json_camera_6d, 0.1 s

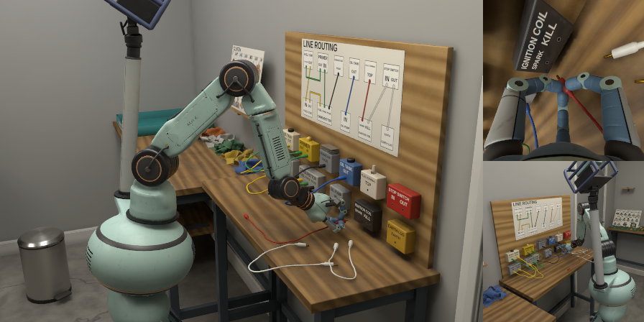R 319 193 1630, 77 45 46, -52 85 4, 8, tips 0 -10 131, 13 4 132, -11 5 132. Base. Camera 714, -2 -96 -29
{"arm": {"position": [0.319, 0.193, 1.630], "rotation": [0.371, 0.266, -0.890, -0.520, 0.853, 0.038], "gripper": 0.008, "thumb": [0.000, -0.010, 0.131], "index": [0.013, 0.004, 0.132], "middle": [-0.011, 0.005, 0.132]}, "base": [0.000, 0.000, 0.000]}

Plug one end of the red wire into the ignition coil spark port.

{"arm": {"position": [0.336, 0.190, 1.638], "rotation": [0.382, 0.264, -0.886, -0.511, 0.859, 0.035], "gripper": 0.000, "thumb": [0.000, -0.009, 0.131], "index": [-0.002, 0.001, 0.122], "middle": [0.003, 0.003, 0.122]}, "base": [0.000, 0.000, 0.000]}
